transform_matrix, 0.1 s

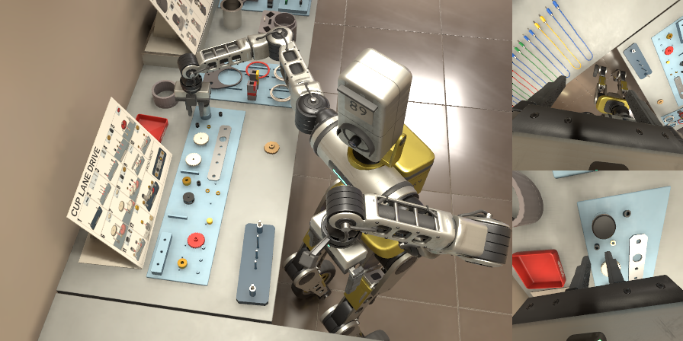R 239 -598 84, -1 0 -100, -81 58 0, 27. L 331 231 474, 0 0 -100, 0 -100 0, 110. Base. Camera 714 584 1482, -30 -50 -81, -85 52 -1
right matrix: -0.580 -0.815 -0.005 0.239 -0.815 0.580 0.001 -0.598 0.002 0.005 -1.000 0.084; gripper: 0.027
left matrix: 1.000 0.000 0.001 0.331 0.000 -1.000 0.000 0.231 0.001 0.000 -1.000 0.474; gripper: 0.110
base: 0.000 0.000 0.000

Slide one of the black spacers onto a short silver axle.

right matrix: -0.582 -0.813 -0.004 0.240 -0.813 0.582 -0.005 -0.598 0.007 0.000 -1.000 0.059
left matrix: 1.000 0.000 0.000 0.331 0.000 -1.000 0.000 0.231 0.000 0.000 -1.000 0.474
